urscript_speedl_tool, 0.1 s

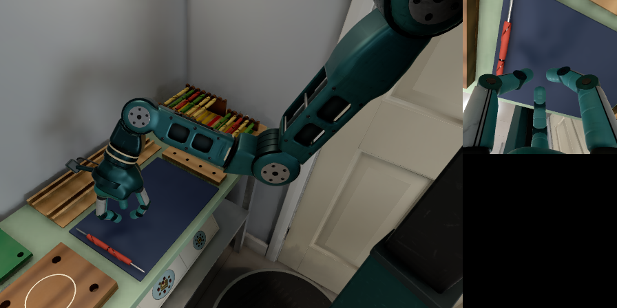R -180 585 426, -2 100 2, 63 0 78, 23, tips 0 -20 153, 17 10 153, -17 10 153. Base. Camera 653, 7 67 74, 99 -10 0

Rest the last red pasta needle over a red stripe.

speedl(in_tool([-0.034, -0.139, 0.042, 0.00, -0.07, -0.36]), a=5)
rq_move(216)
set_thumb([0.000, 0.000, 0.000])
set_index([0.000, 0.000, 0.000])
set_middle([0.000, 0.000, 0.000])
set_base([0.000, 0.000, 0.00])
